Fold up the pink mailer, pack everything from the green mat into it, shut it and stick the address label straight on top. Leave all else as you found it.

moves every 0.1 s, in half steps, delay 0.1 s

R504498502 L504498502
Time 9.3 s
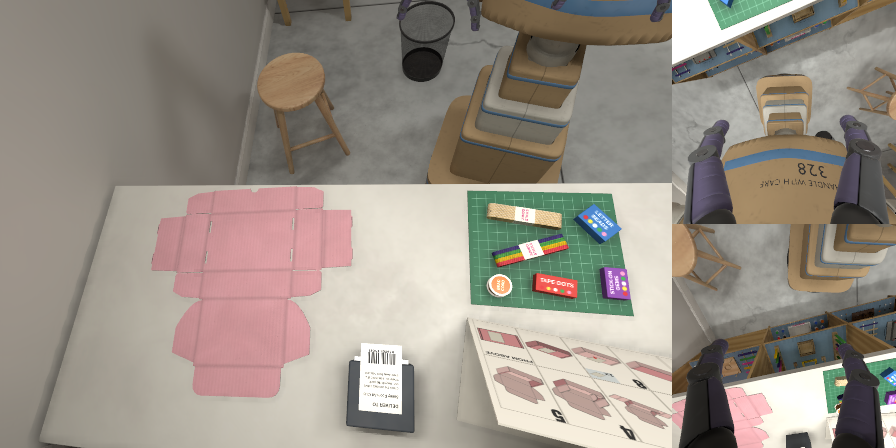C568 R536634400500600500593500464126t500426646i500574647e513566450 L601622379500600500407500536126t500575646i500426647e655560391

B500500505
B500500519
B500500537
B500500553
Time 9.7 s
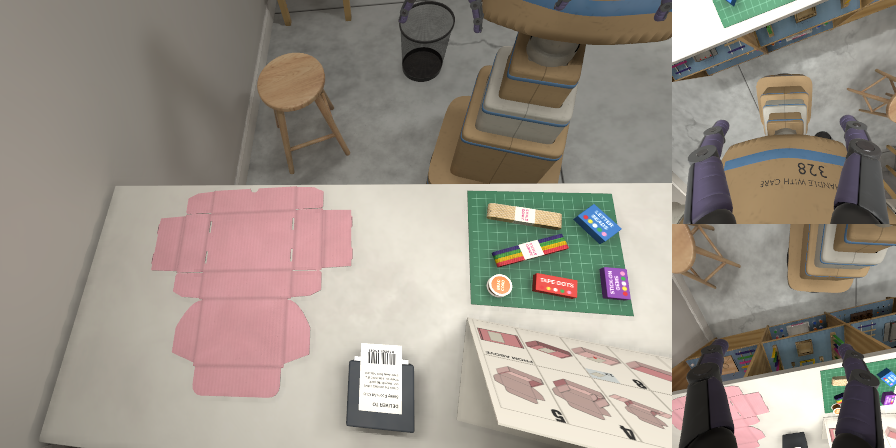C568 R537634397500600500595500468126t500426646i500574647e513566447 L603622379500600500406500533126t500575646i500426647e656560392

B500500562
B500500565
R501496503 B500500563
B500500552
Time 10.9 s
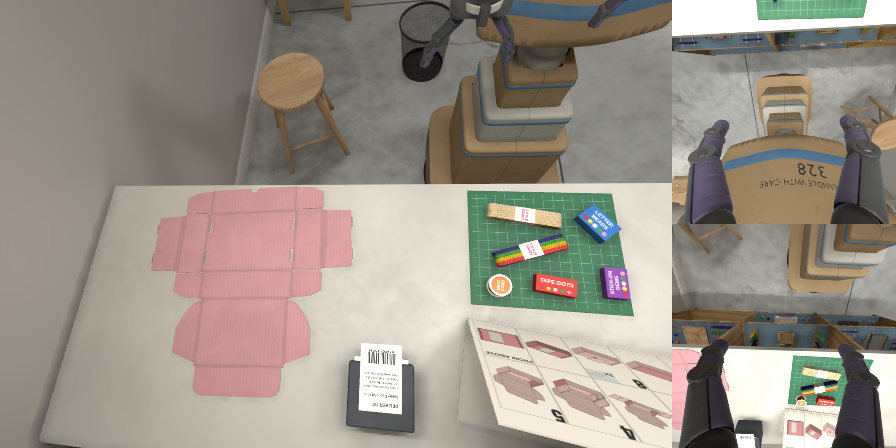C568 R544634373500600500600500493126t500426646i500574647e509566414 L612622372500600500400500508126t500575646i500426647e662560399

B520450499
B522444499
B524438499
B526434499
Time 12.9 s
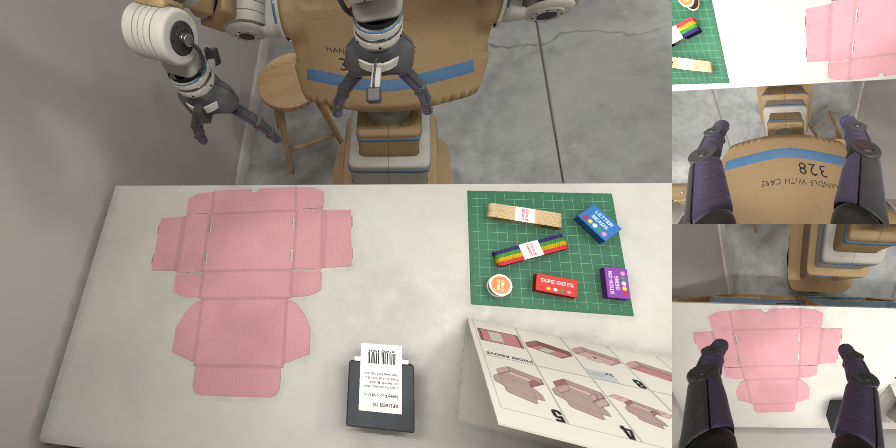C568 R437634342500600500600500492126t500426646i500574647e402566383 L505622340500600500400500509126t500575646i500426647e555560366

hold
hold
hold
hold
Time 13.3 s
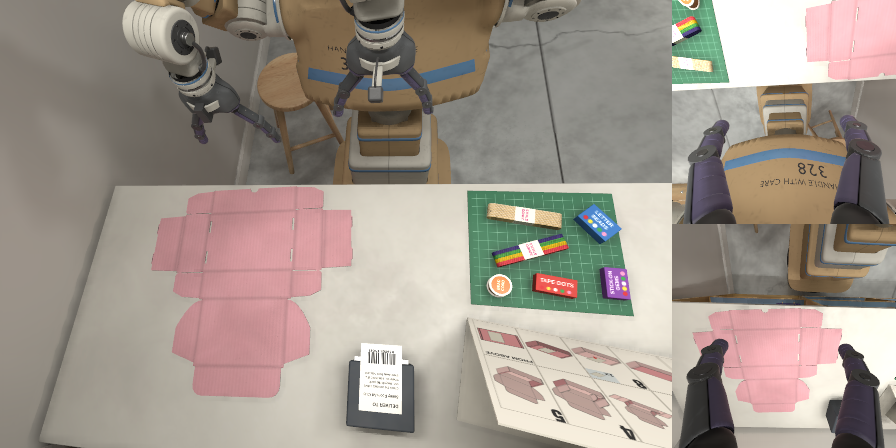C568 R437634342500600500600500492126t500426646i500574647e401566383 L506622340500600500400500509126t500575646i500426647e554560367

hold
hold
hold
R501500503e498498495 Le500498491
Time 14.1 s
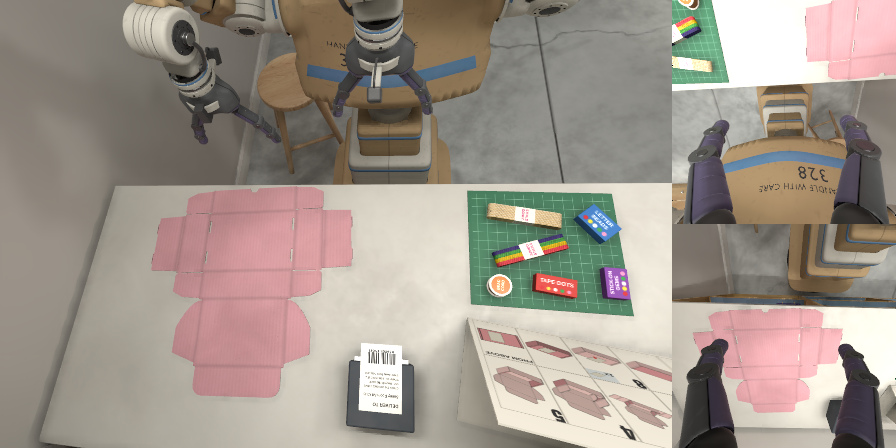C568 R437634342500600500600500492126t500426646i500574647e400565382 L506623340500600500400500509126t500575646i500426647e555559364

Re491484490 Le510484472
Re490480487 Le508480471
Re490480487 Le508480471
Re491478485 Le506480470
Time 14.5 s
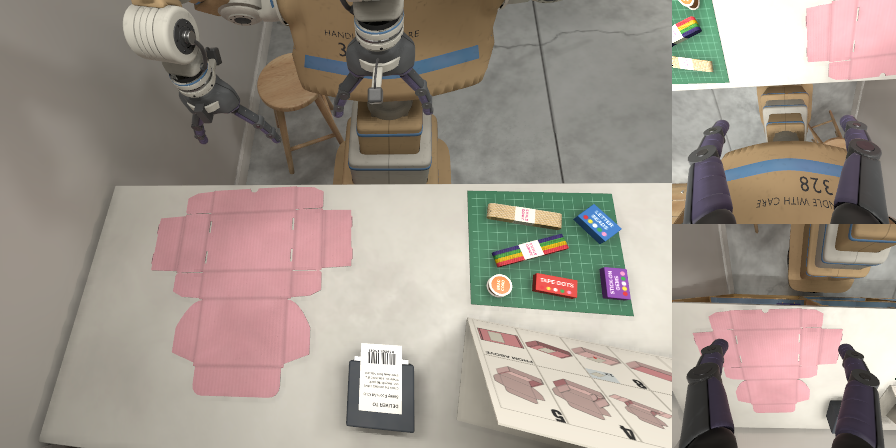C568 R437634342500600500600500492126t500426646i500574647e399562381 L506623340500600500400500509126t500575646i500426647e557555359

Re491478485 Le506480472
Re492476483 Le505478474
Re492476483 Le503478473
Re495476482 Le500480474
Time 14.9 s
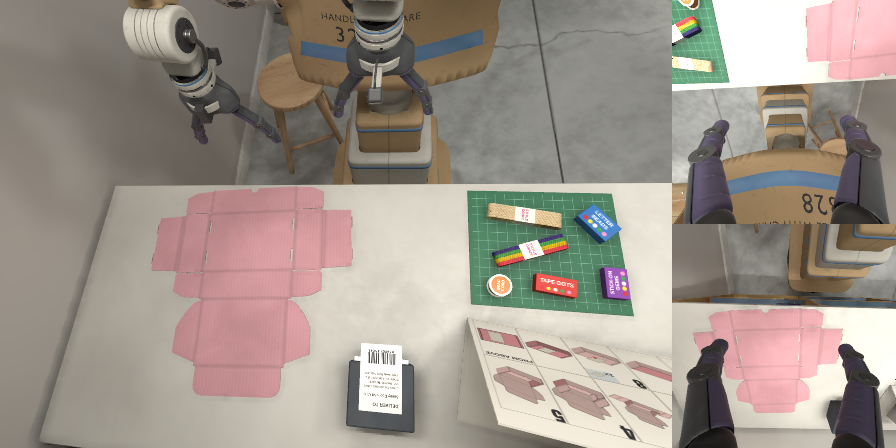C568 R437634342500600500600500492126t500426646i500574647e397557378 L506623340500600500400500509126t500575646i500426647e559551354

Re495476482 Le500480476
Re495476482 Le499478478
Re497476481 Le498478480
Re497476481 Le497480481
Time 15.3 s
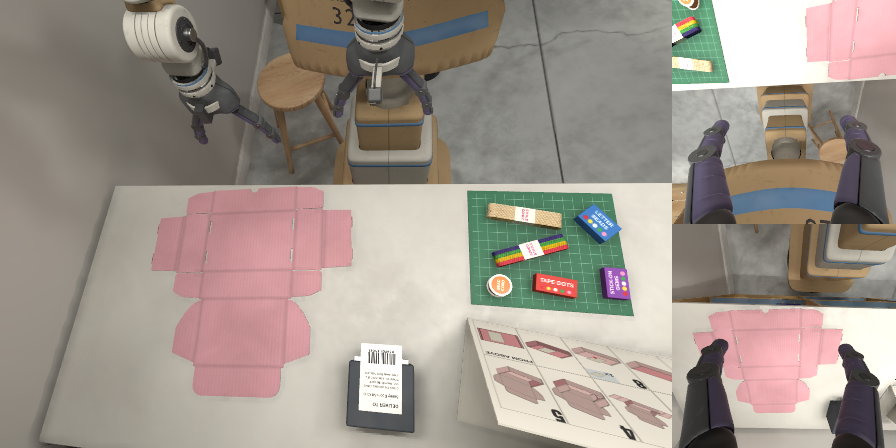C568 R437634342500600500600500492126t500426646i500574647e396551375 L506623340500600500400500509126t500575646i500426647e559546349

Re499476482 Le497480481
Re499480482 Le496482483
Re498482484 Le497484486
Re499486487 L503496503e496488489
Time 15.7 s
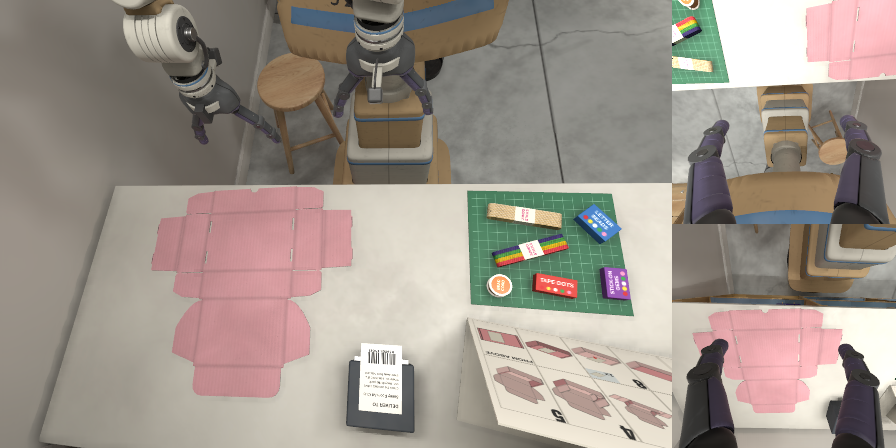C568 R437634342500600500600500492126t500426646i500574647e395546371 L506623340500600500400500509126t500575646i500426647e559542345

R504494502e500488489 Le497490492
Re500492491 Le496492494
hold
R501496503e500496496 Le497496497
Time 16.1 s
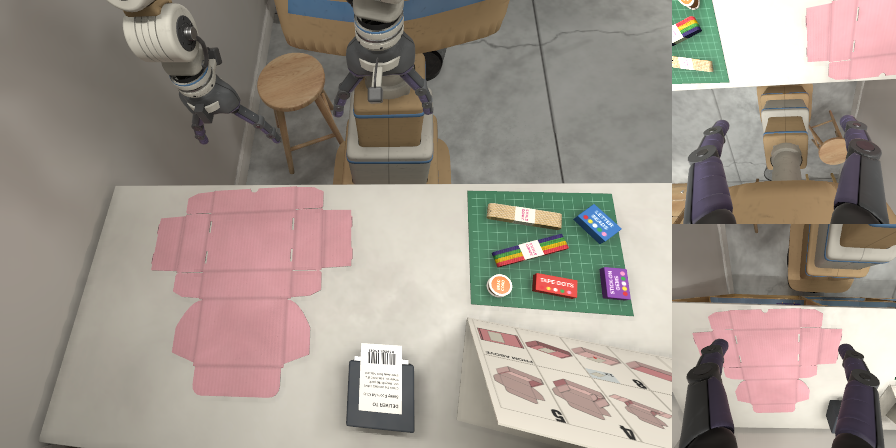C568 R438634342500600500600500492126t500426646i500574647e395544369 L506623340500600500400500509126t500575646i500426647e558539343

hold
hold
hold
hold
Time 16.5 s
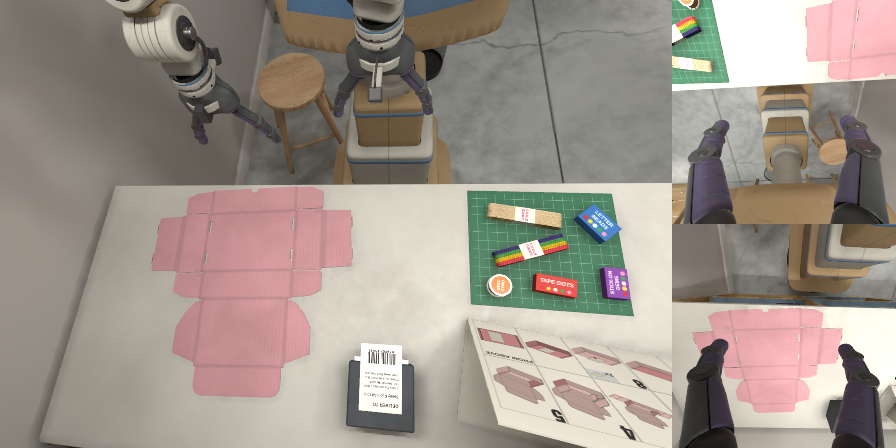C568 R437634342500600500600500492126t500426646i500574647e395543368 L506623340500600500400500509126t500575646i500426647e558539343

Lt500498501i500501501
Lt500476508i500512505
Lt500443510i500535510
Lt500416498i500547509
Lt500413478i500546505
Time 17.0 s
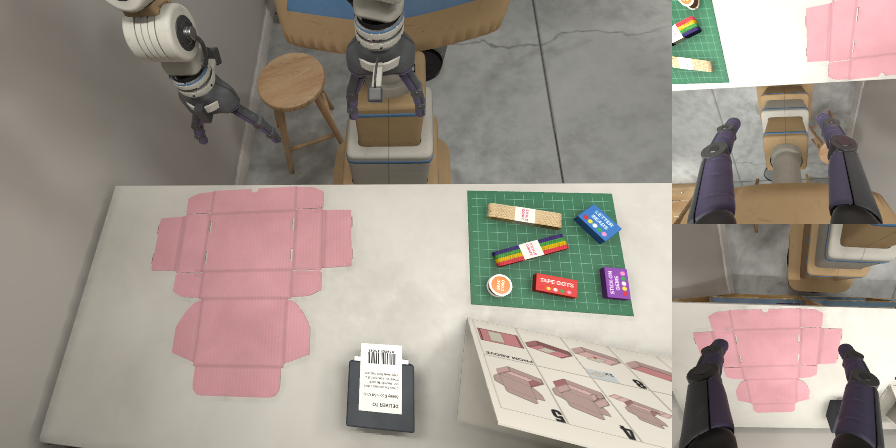C568 R437634342500600500600500492126t500426646i500574647e395543369 L506623340500600500400500509073t500535657i500446654e558539343

Li500537500
Lt500474484
Lt500486490i500513499
Lt500492495i500524494
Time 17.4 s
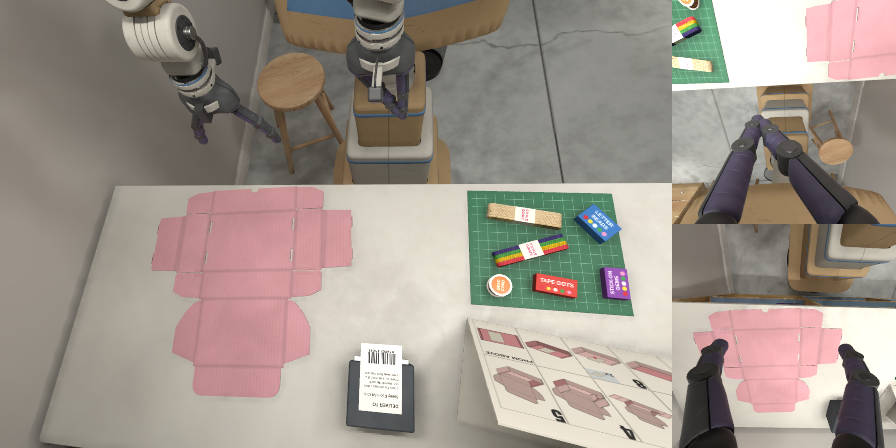C568 R437634342500600500600500492126t500426646i500574647e395543369 L506623340500600500400500509000t500478644i500467658e558539343

Lt500503499i500527480
Lt500516502i500525462
Lt500521503i500518457
Li500518461
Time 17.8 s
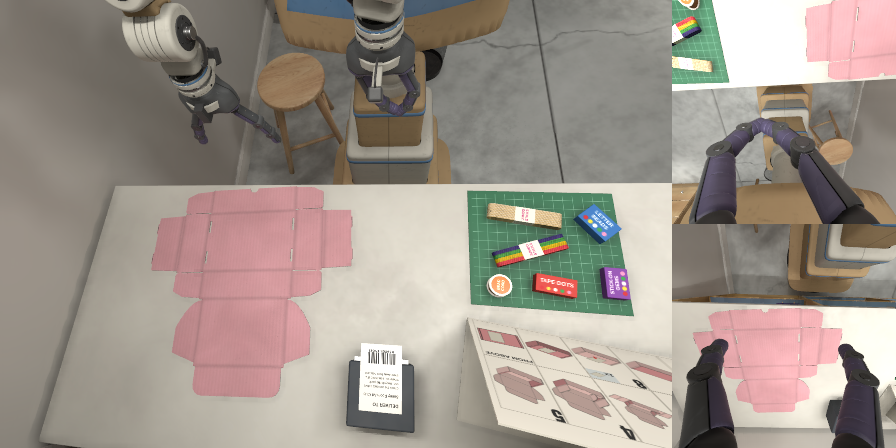C568 R437634342500600500600500492126t500426646i500574647e395543369 L506622340500600500400500509000t500482640i500472644e558539343

Lt500507502i500511476
Lt500503500i500499494
Lt500502499i500499497
R500502500 Li500499497
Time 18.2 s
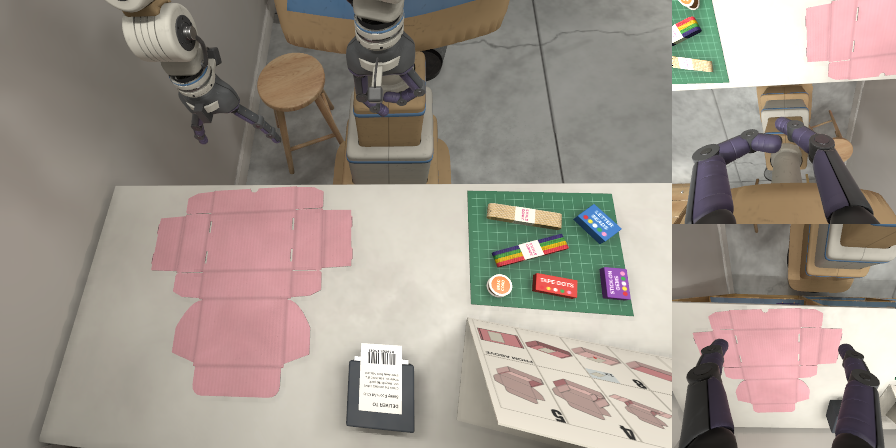C568 R437634342500600500600500492126t500426646i500574647e395543369 L506622340500600500400500509000t500498647i500489611e558539343

R491518490496500500500
R482536477493498501500
R474548465488496502500
R468554458487496501500
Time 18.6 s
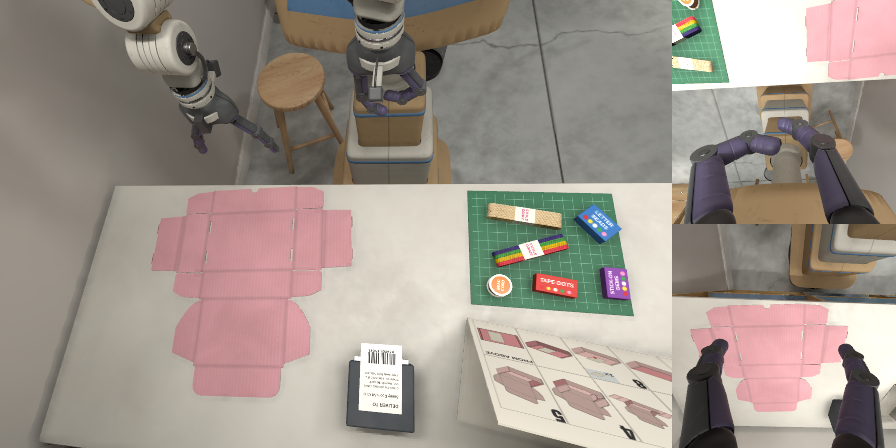C568 R435639338500600497600500493126t500426646i500574647e394546367 L506622340500600500400500509000t500500646i500489608e558539343

R462558453485498500500e473560492
R459562449482498501500
R459564454482496501500e471572501
R462568457481496503500
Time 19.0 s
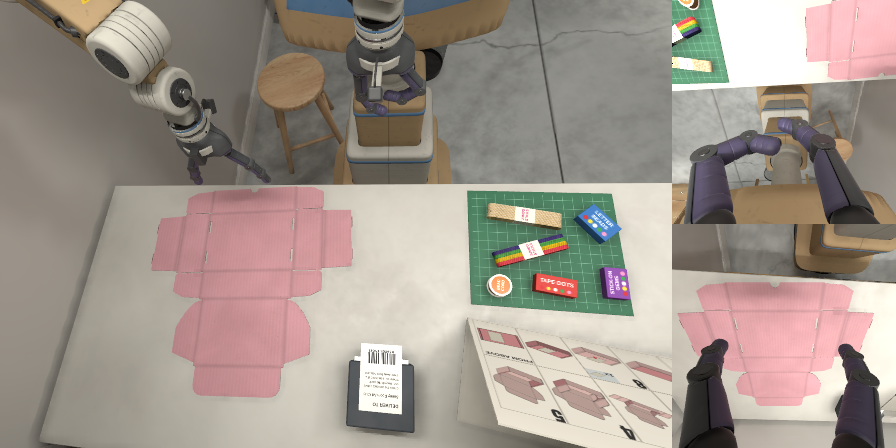C568 R426652328500599488600500495126t500426646i500574647e390556366 L506622340500600500400500509000t500500646i500489608e558538342

R464568458482496501500e477572507
R468568458484498502500
R471572461487498501500
R476570465488498502500
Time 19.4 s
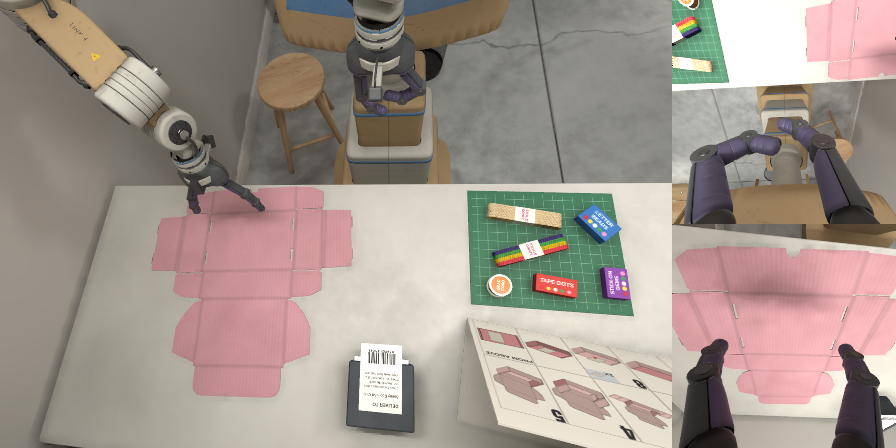C568 R419667319499598478600500497126t500426646i500574647e385570366 L506623340500600500400500509000t500500646i500489608e558538342

R479572469
R484566471
R488562477
R494548484
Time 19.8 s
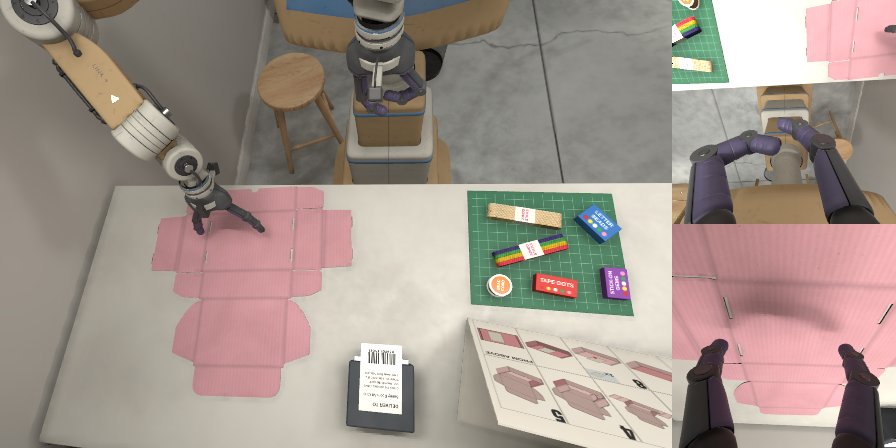C568 R414682313499597475600500498126t500426646i500574647e387580364 L506622340500600500400500509000t500500646i500489608e558538342

R499526493
hold
hold
hold
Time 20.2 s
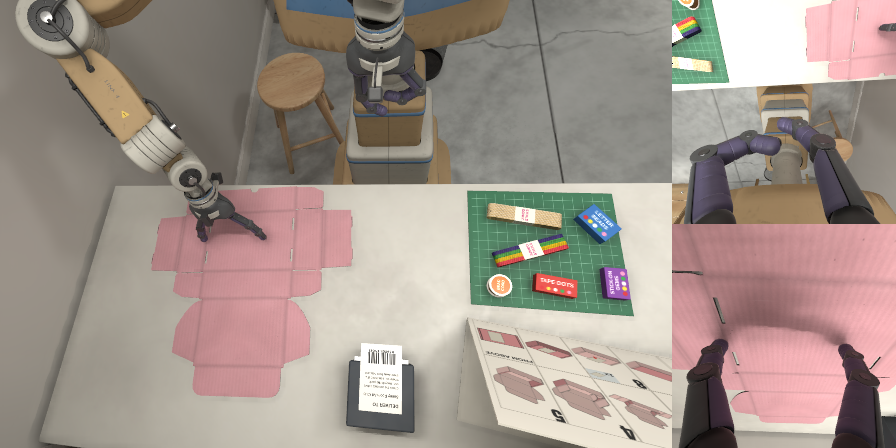C568 R414688311499597475600500498126t500426646i500574647e389584363 L506622340500600500400500509000t500500646i500489608e558538342

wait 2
R504494502
hold
R504494502
hold
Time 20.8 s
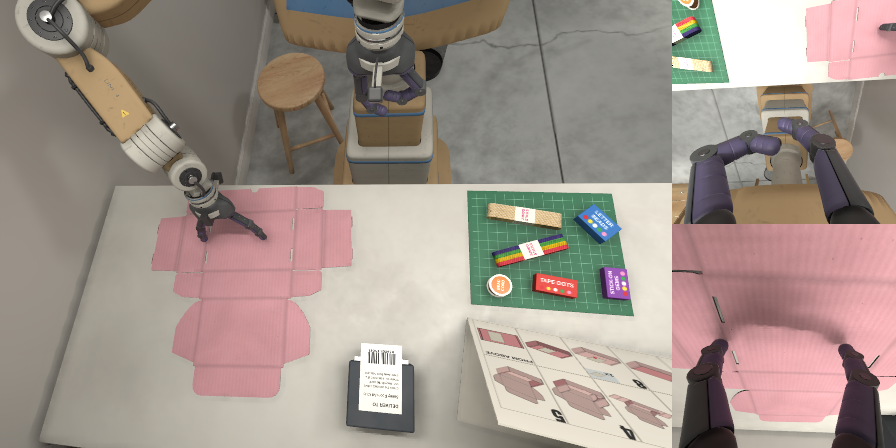C568 R414687311499597474600500498126t500426646i500574647e388584363 L506622340500600500400500509000t500500646i500489608e558538342

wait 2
R504500502
R504506502
R504508502
R504508500
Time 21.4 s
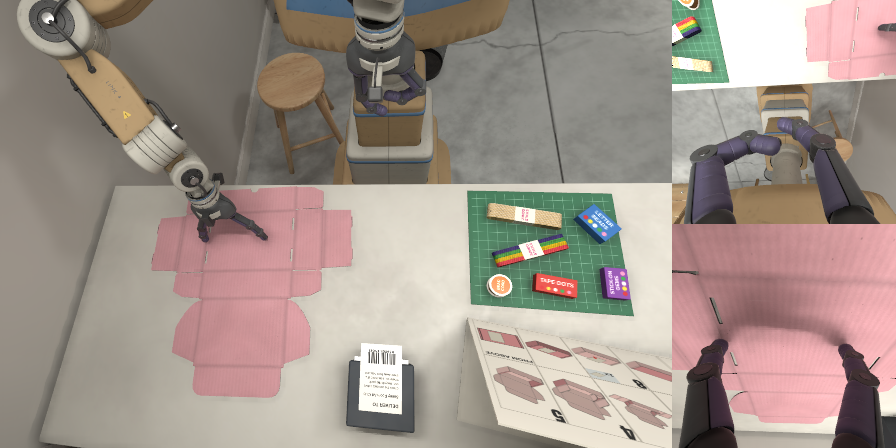C568 R414688311499597475600500498126t500426646i500574647e389584362 L506622340500600500400500509000t500500646i500489608e558538342

R504506500
R505506502
R505506504
R505508504
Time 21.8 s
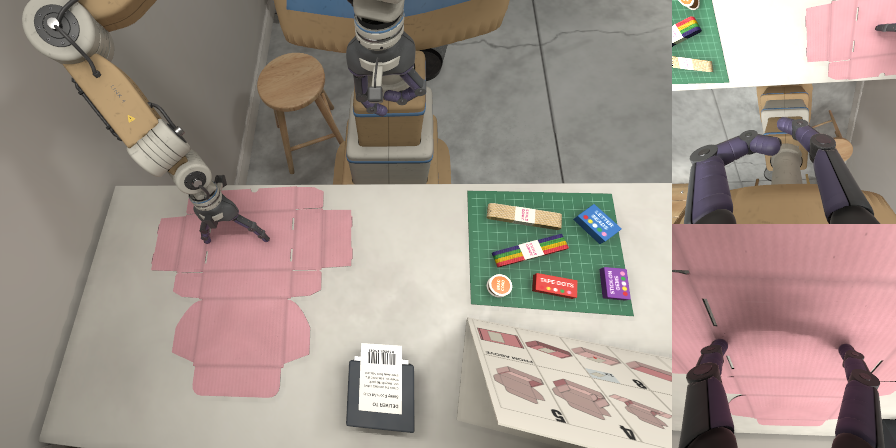C568 R415690311499597474600500498126t500425646i500574647e390586362 L506622340500600500400500509000t500500646i500489608e558538342

R501496503
hold
hold
hold
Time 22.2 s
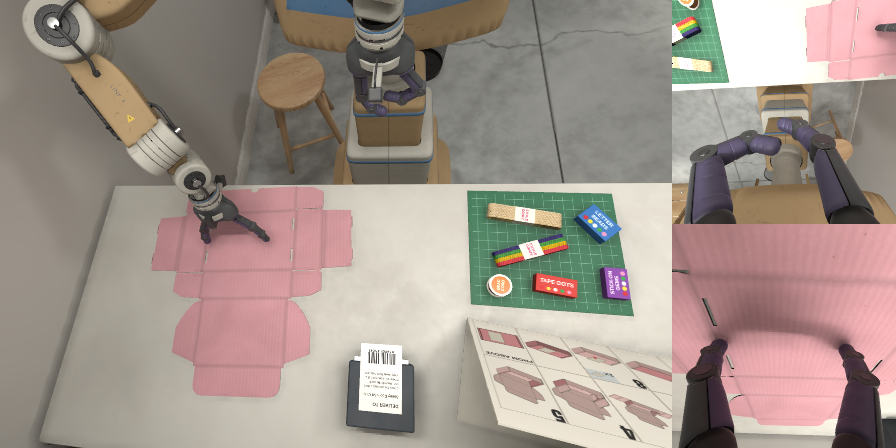C568 R415690310499597474600500498126t500425646i500574647e389586362 L506623340500600500400500509000t500500646i500489608e558538342

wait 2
R501498503t500501500
R503502503
R503504503
R503504503t500501501
R505504504
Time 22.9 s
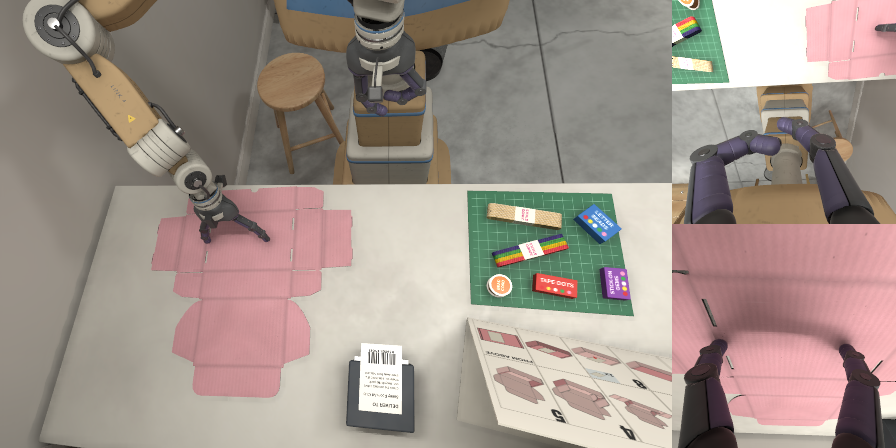C568 R415690311499597474600500498126t500425645i500574646e390586362 L506622340500600500400500509000t500500646i500489608e558538342

R511504505t500502501
R519502506
R531502509t500503501
R539502510499502502500
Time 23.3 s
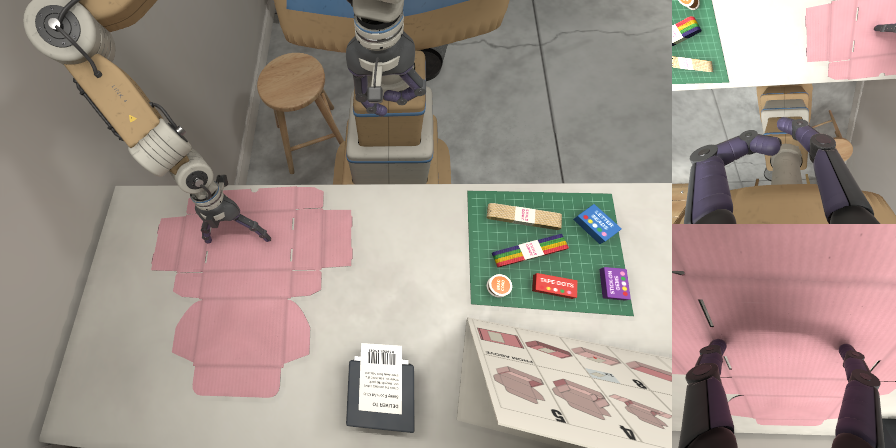C568 R416690311500597474600500498126t500423645i500574646e390586361 L506622340500600500400500509000t500500646i500489608e558538342

R541502511t500504502
R541502511t500504502
R539502510502502501500
R540502509t500504502
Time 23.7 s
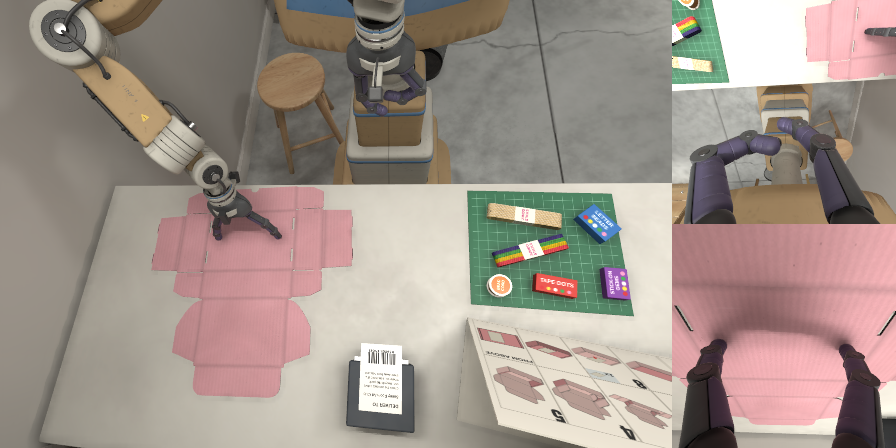C568 R423690312499596473600500497126t500424646i500574646e392587359 L506622340500600500400500509000t500500646i500489608e558538342

R540502509t500505501
R541504511
R541502511500500500500
R541502511500502500500i500499501
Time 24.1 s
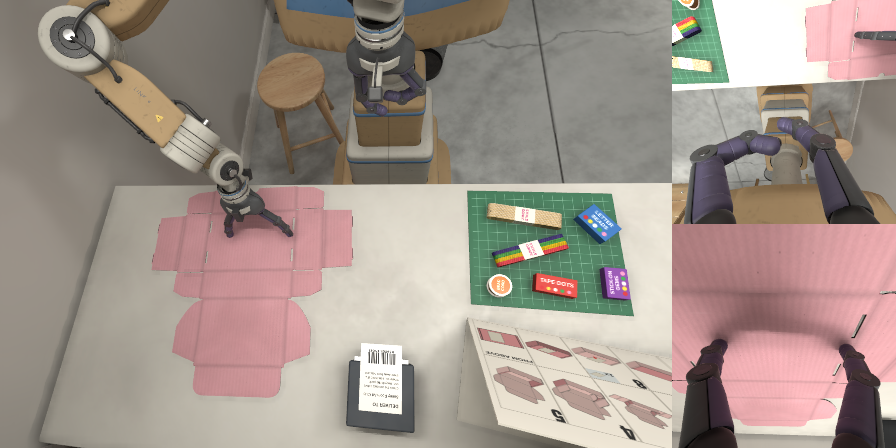C568 R430690313499597474600500496126t500425646i500574646e396588356 L506622340500600500400500509000t500500646i500489608e558538342

R542502509t500505502
R544502510
R542504509
R542504509502502501500t500504502
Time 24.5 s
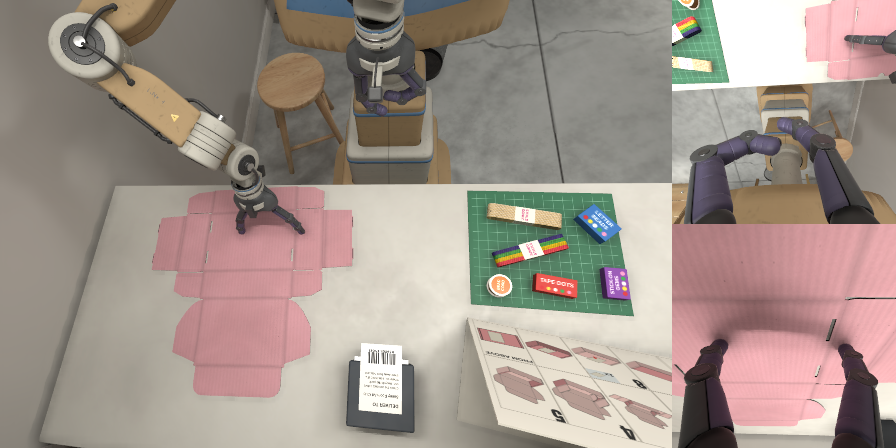C568 R437690315498596474600500495126t500426646i500573647e399589354 L506622340500600500400500509000t500500646i500489608e558538342

R541502511
R541502511i500500499
R541504511
R541504511500502500500i500501499
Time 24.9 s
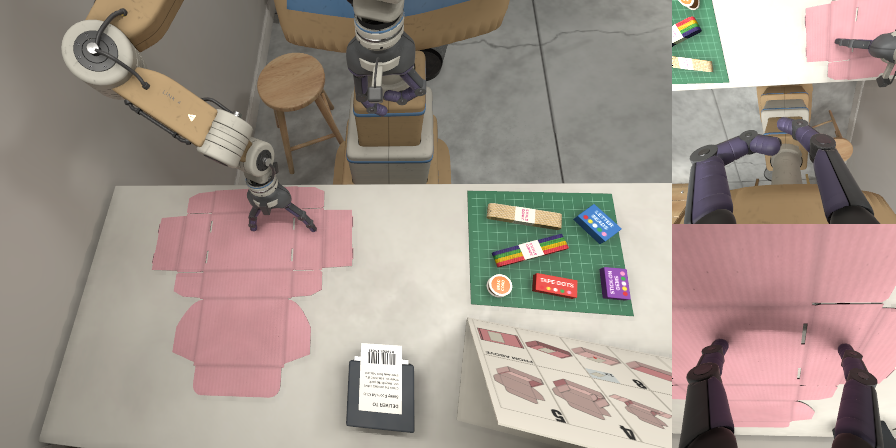C568 R445690316498597474600500494126t500426646i500573647e404591351 L506622340500600500400500509000t500500646i500489608e558538342

R541502511
R539502510
R532502507i500501500
R524502506
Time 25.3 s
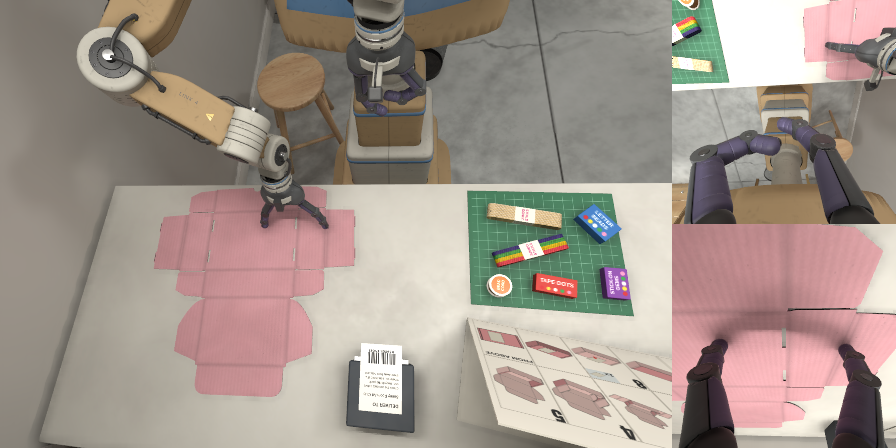C568 R452690318498597474600500493126t500425646i500574646e409592348 L506622340500600500400500509000t500500646i500489608e558538342

hold
R509502504
hold
hold
R505502504500500500500
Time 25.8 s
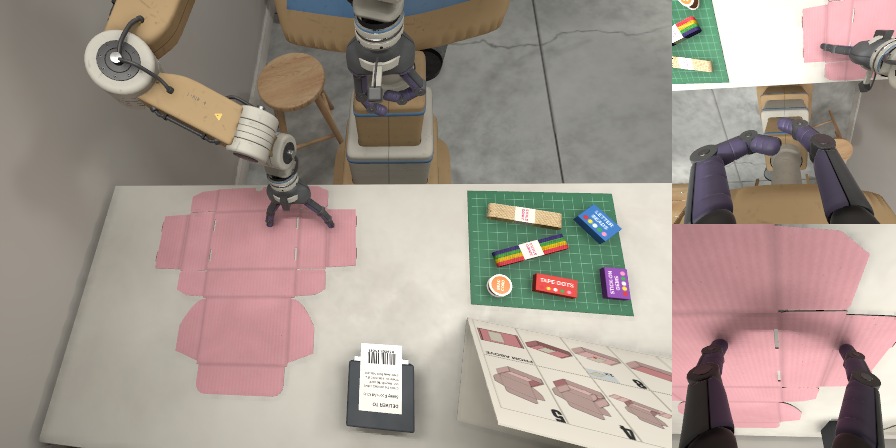C568 R454690318498597474600501493126t500425646i500574646e412593347 L506622340500600500400500509000t500500646i500489608e558538343

R497494501
R484482493
R466472483
R451474477497500497500t500499499
R442478473495500496500t500497498
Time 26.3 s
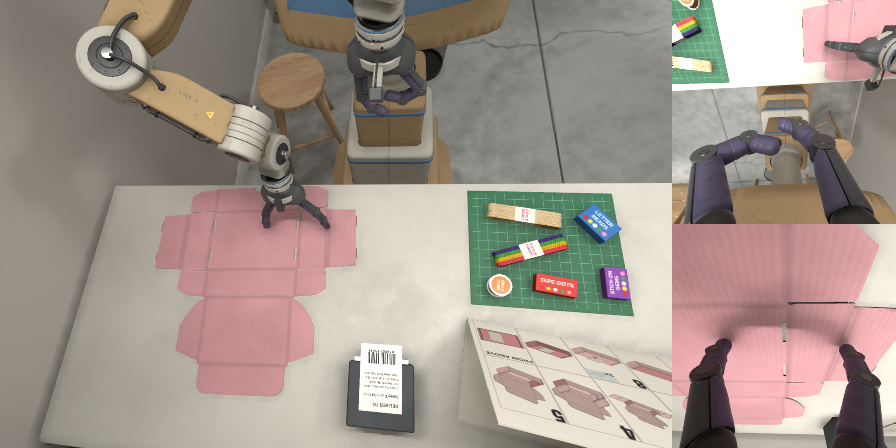C568 R450687316498597474600501493126t500429648i500575646e408590348 L506622340500600500400500509000t500500646i500489608e558538343

R429480467495502496500
R425482461495502496500t500497499
R423484456493500495500e459484530
R426488455493500495500t500499500
